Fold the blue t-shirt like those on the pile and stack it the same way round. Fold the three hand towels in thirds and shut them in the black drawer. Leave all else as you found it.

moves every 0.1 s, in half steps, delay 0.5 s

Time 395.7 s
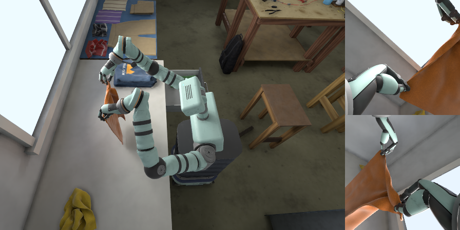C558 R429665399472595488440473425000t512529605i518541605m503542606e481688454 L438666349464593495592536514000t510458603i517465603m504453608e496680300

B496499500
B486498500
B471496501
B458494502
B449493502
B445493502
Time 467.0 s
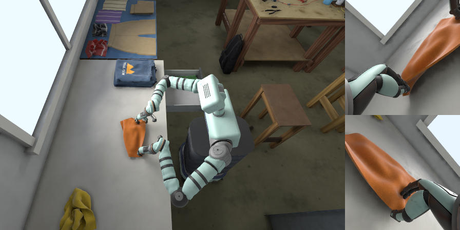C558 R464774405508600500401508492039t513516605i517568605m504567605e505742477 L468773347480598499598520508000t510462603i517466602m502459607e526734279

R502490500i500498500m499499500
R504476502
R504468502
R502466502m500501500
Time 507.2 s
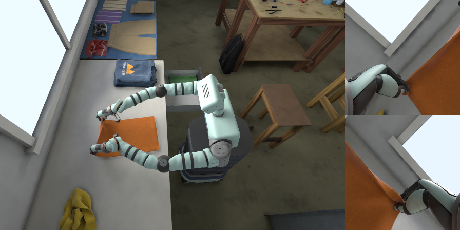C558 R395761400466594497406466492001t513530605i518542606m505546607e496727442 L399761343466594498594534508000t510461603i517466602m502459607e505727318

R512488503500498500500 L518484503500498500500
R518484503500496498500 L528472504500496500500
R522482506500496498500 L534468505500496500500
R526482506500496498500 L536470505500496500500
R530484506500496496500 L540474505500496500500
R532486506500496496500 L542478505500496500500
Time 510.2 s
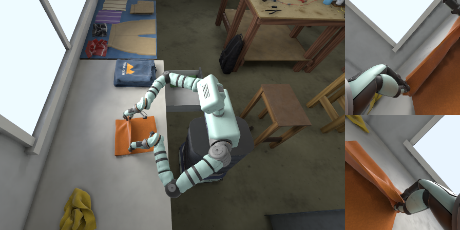C558 R438771409476597496405476482001t513530605i518542606m505545607e505735481 L452771353456589492588545516000t510461603i517466603m502459607e519742290

hold
hold
hold
Li497518488
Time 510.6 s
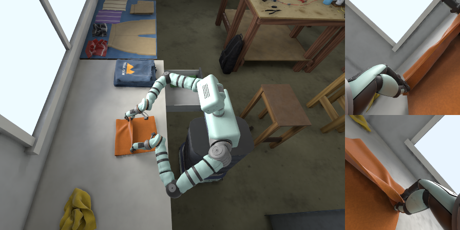C558 R439774409476597496405476482001t513530605i518542606m505545607e506737482 L453774353454588492587547516000t510461603i517466603m502459607e520745290

R498498500
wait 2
R502496498 Lt506472483i497515490m502513492
Lt501501498i500492502m501491500
Lt498520502m501491500
Lt497521503i500492502m501491500
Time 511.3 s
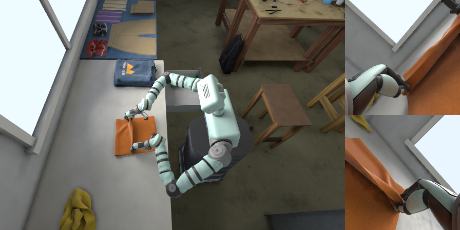C558 R438774409476597496405476482001t513530605i518542606m505545607e506737482 L453774353454588492587547516000t510461603i517466602m502459607e520745290

Lt498525502i500492502m501491499
Lt498520499m500491499
Lm500490500
Lm500488500
Lm500488500
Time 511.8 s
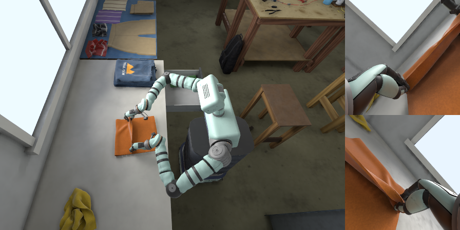C558 R438774409476597496405476482001t513530605i518542606m505545607e506737482 L453774353454588492587547516000t509464602i517462603m503451607e520745290

Lm500488499
Lm500491499
hold
hold
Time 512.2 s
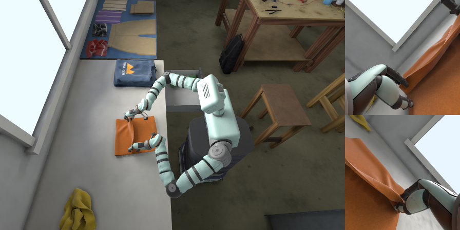C558 R438774409476597496405476482001t513530605i518542606m505545607e506737482 L453774353454588492587547516030t507490604i517454605m504441606e520745290

Rm500486491
Rt503527487i498486493m499493495
Rt500503497i500506500m500508499
Rt500486500i500520500m501517500
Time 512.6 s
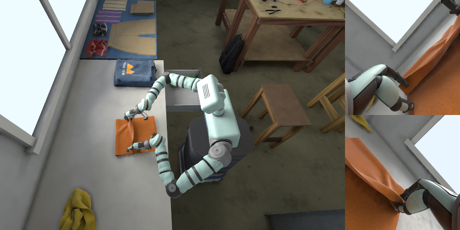C558 R438774409476597496405476482001t513530605i518542606m505545607e506737482 L453774353454588492587547516040t506493604i517454605m504426606e520745290

Rt499482500i499520500m501515499
Rt500482500i499518499m500512499
Rt500492499i499507499
Rt500498500
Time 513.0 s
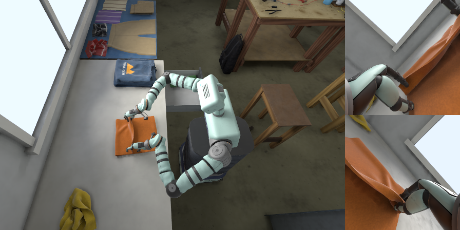C558 R438774409476597496405476482002t513531605i519543606m502547606e506737482 L453774353454588492587547516041t506493604i517454605m504424605e520745290

Ri500499500
hold
hold
Rm500499501
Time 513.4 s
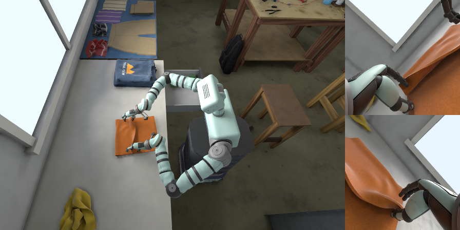C558 R438774409476597496405476482037t513514605i518565605m503564605e506737482 L453774353454588492587547516041t506493604i517454605m504424605e520745290

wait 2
R506482500 L510484501
R508468503 L516470503e496488500
R510462503 L520466503e496486500
R512462501 L520468501e498490500
R502498500 L502498500e500500502
hold
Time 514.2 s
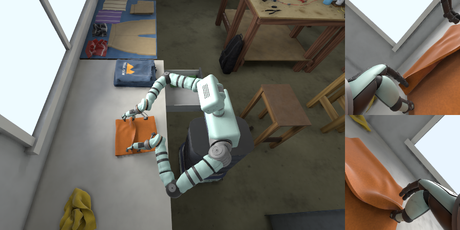C558 R438774409476597496405476482038t513514605i518564605m503564606e506737482 L453774353454588492587547516041t506493604i517454605m504424605e520745290

hold
hold
hold
R508494501500500504500i500501500m500501499 L510488501500500496500t506497501i501496501m500501500
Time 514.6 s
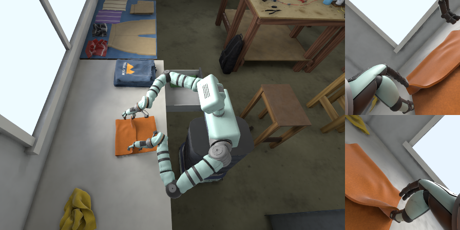C558 R440767409476597496405476481038t513514605i518564605m503564606e506733483 L457768354454588492587547516042t506493604i517454605m504424605e520743289

R514494501500500506500t500497499i500503500m500503499 L518480501501500492500t506493501i500481500m500507500
R516496503498500506500t500497500m500503500 L522476504503500492500i500482500m500511500
R518496505498500506500 L522476504503500490500t502495500
R518494503500500506500t500499500 L524478504501500488500
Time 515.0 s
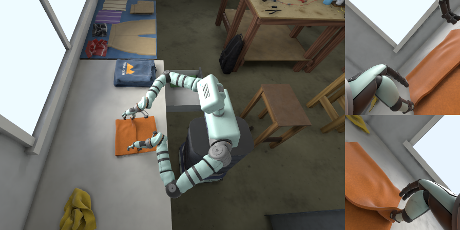C558 R439769410476597496405476482038t513514605i518564605m503564606e506734483 L456770354454588492587547516042t506493604i517454605m504424605e520743290

R518492503500500506500 L526480504501500488500
R520492503499500508500 L528484502503500488500
R520492503499502508500 L530488502503500486500
R520492501 L532492504501500486500
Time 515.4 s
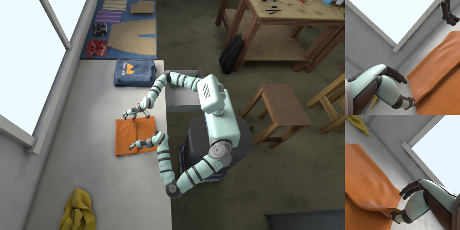C558 R442769410473596494406472482043t513511604i518567605m503567605e508735485 L459766354459591493589542517040t512488605i518438606m504432605e519742289

R520492501 L532496504501500488500e494490502
R520492503 L530498504503500488500
R518492503 L530498504503500486500
R518490503 L530496504501498486500
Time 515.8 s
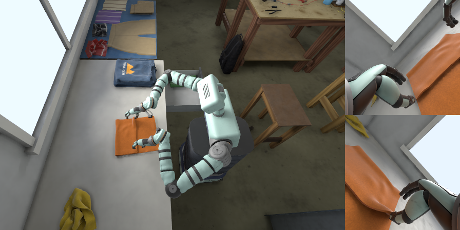C558 R445768411468595494407468482044t513511604i518567605m503567605e509736487 L464763355466594494592534517039t512486604i518435605m504435605e519741289

R518490501 L530498504501498488500
R516490501 L528500504503500490500
R514492501 L524500502503500492500
R510494501 L516500501500500494500
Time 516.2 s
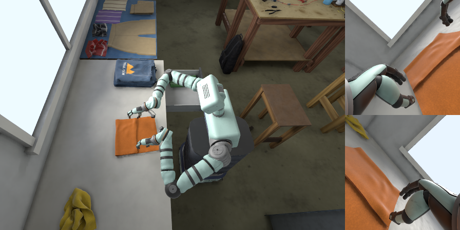C558 R449767411466594494408466483044t513511604i518567605m503567605e510736489 L471763356475597496595525517038t512486604i518435605m504435605e518739289

hold
hold
hold
R524496506500500494500t500503500i500499500m500499500 L512498503500500498500
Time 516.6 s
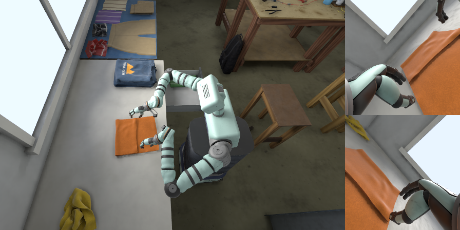C558 R452765412466594494408466483044t513511604i518567605m503567605e511736490 L477764357484599497597516518038t512486604i518435605m504435605e518737289

R545498511501498488500t501512499i500493500m500496499e509482515 L522502504502500496500
R555500512503498484500t500503500i500498500m500499500 L524506506502500494500
R557504512503500480500t501512498i500492499m500495499 L523510508502500494500
R553510510504500478500t499496500i500501500m500500501 L521516508500500494500
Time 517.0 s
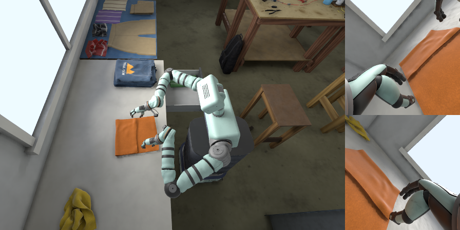C558 R453765412467594494408466483044t513511604i518567605m503567605e511735490 L479764357486599498597514518038t512486604i518435605m504435605e518736289

R547514510503500480500 L520520505500500494500
R541520509503500482500m500501500 L518524505502500494500
R538528507503500482500i500502500 L516526505502500494500
R532534504503500484500 L512526507500500494500
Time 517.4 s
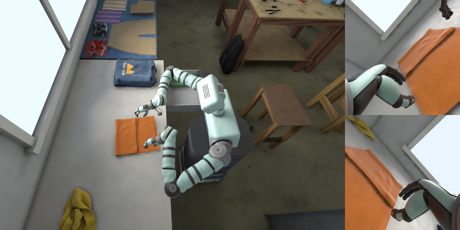C558 R463766414475597495405475482034t513517604i518563605m503565605e513732493 L483766358490599499598510519038t512486604i518435605m504435605e518736289

R526536504503500488500 L510526507500500494500
R516522503503500492500 L506516502
hold
R502498498
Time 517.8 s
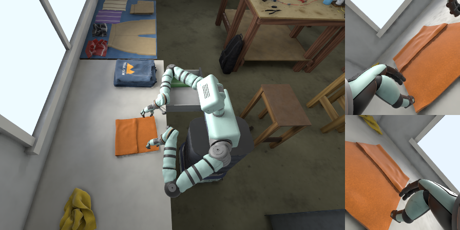C558 R474771417491600498402490481037t512514604i518564605m503564605e515731496 L487772359495600500598505519038t512486604i518435605m504435605e518739290

hold
hold
hold
L502498500
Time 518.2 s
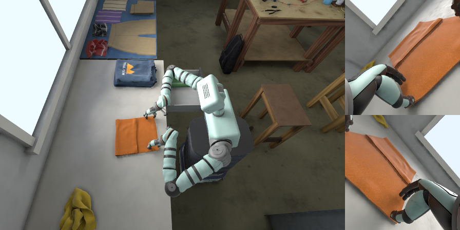C558 R477777418497600499402497481038t512514604i518565605m503564605e515733496 L488776360497600500598503519038t512486604i518435605m504435605e518741290

R502500500 L502500500
R502502500 L504502500
R502504498 L504504500
R502504498 L502504500
R502504500 L502504500
R502504500 L502504500
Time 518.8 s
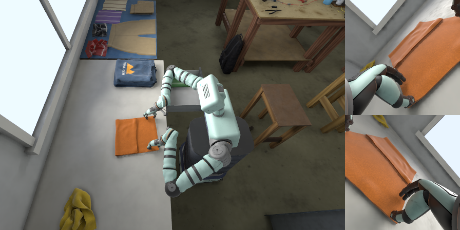C558 R477777418497600499402497481038t512514604i518565605m503564605e515733496 L488776360497600500598503519038t512486604i518435605m504435605e518741290

R502504500 L502504500
hold
R500504498t500500501
Rm500501501
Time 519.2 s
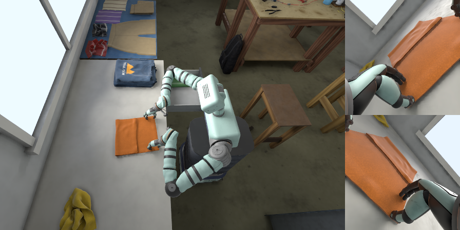C558 R477778417497600499402497481038t512514604i518565605m503564605e515734496 L488777360497600500598503519038t512486604i518435605m504435605e519742290

Rt501500501 L502504500
Lm499501500
hold
R500504500t502499500i500499501 Lt501501501i501501500
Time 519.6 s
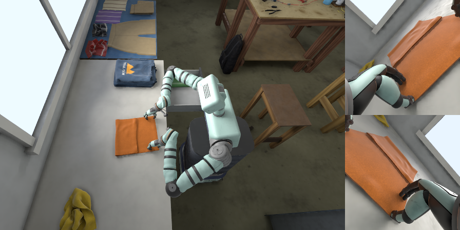C558 R477779417497600499402497481038t512514604i518565605m503564605e515735496 L488778360497600500598503519038t512486604i518435605m504435605e519743290

Lm500501500
hold
Rt501505500i500495500m500495500 Lt501495500i500505500m500505500
R502502500i500493499 L500502500
Ri500492499m500494500 Li500505500m500505500
R500502500t500505500i500493500m500495500 L502500500t500495500i500505500m500505500
R500500500t500505500i500495500m500495500 Lt500495500i500505500m500505500
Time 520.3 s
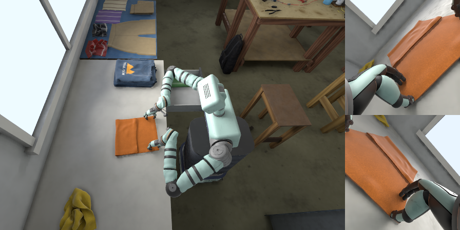C558 R477779417497600499402497481037t512514604i518564606m503564605e515734496 L488778360497600500598502519037t512486605i518435605m503436605e519743291

Rt500505500i500494500m500495500 Lt500495500i500506500m500505500
Rt500505500i500494500m500495500 Lt500495500i500506500m500505500
Rt500505500i500494500m500495500 Lt500494500i500506500m500505500
Rt500506500i500493500m500495500 Lt500494500i500506500m500505500
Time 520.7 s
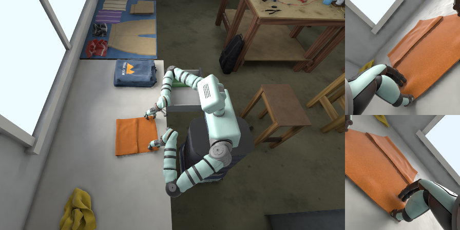C558 R477779417497600499402497481029t513517605i518558605m503559605e515734496 L488778360498600500598502519030t513483605i518440605m503441605e519743291

R502502500t500506500i500493500m500495500 L502502500t500494500i500507500m500505500
Rt500506500i500492499m500495500 Lt500494500i500507500m500505500
Rt500506500i500491498m500495500 Lt500494500i500507500m500505500
Rt500507500m500495500 Lt501493500i500508499m500506500
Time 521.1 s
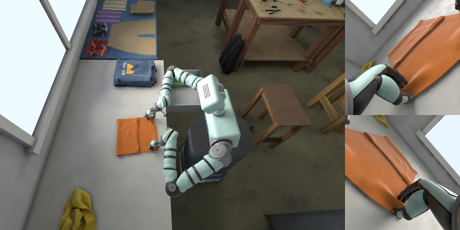C558 R477779417497600499402497481018t512522605i518552606m503553605e515734496 L488778360497600500598503519019t512478605i518447606m503447605e519743291

Rt500505499i500496499m500494500 Lt501492499i500508497m500506499
Rt500503498i499498499m500494499 Lt500496499i499505499m500506500
Rt500507498i499496499m500497499 Lt501493498i499503499m500502499
Rt502520494i498488495m501495497 Lt502480493i498512496m501506497
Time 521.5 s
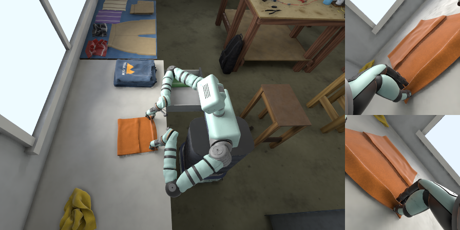C558 R477779417497600499402497481006t513527605i518545606m503547605e515734496 L488778360497600500598503519007t512472605i518453606m503453606e519743291

R502500500t504533486i498481490m501492494 L502500498t504467485i497520490m501509494
R498492498t505540478i497474485m501488492 L498492498t506460478i497525486m501513492
R496482498500500498500 L496482500500500498500
R496474498 L494474498
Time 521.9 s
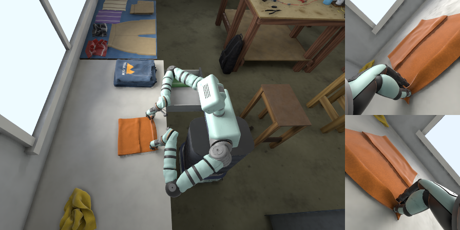C558 R477778417497600499402497481003t512526605i518543606m503542606e515734496 L488778360497600500598503519003t512472606i518456606m503457606e519743291

R496468498500500498500t505537479 L494468496500500498500i497525486
R496466500 L494466496
R494468500500500498500 L494468498500500498500
R494472500 L494472498
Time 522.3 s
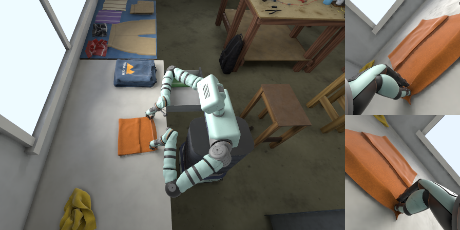C558 R477778417497600499402497481000t513531605i518542606m504542605e515734496 L487777360498600500598502519000t512469605i518457606m503458605e519742290

R496476500500500498500 L494476498
R500484500 L498484498
hold
hold
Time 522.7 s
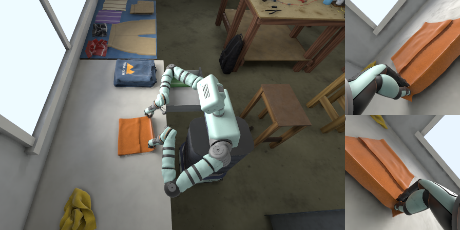C558 R475771417499600499402499481000t513531605i518542606m503542605e514730495 L485771359499600500598501519000t513469605i518457606m504458605e517738290

hold
hold
hold
R502500500
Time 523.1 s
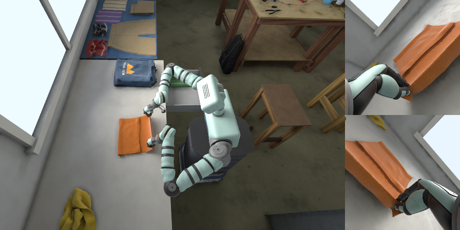C558 R474768417500600499402500481000t513531605i518543606m503542605e513727495 L484767359500600500598500519000t513469605i518457606m504458605e517734290

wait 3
R494486498502500496500 L492486499500502494500
R486476495503500492500 L482476497503502490500
R480474495503500490500 L476474496503500490500
R478474494503502488500 L474476494501500490500
R476476494503502488500 L470478494501502488500
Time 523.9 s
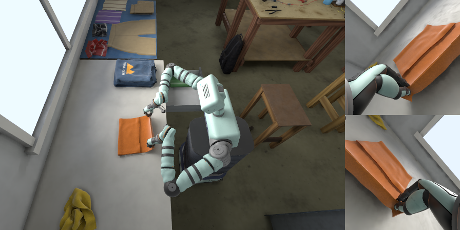C558 R474768417500600499402500481000t513531605i518543606m503542605e513727495 L484767359500600500598500519000t513469605i518457606m504458605e517734290

R474480494503502488500 L469480492503502488500
R468482494503502488500 L467480491503500488500e495506512
R464484493503500486500 L462482493503500486500
R462488495503500486500 L458486493503502486500
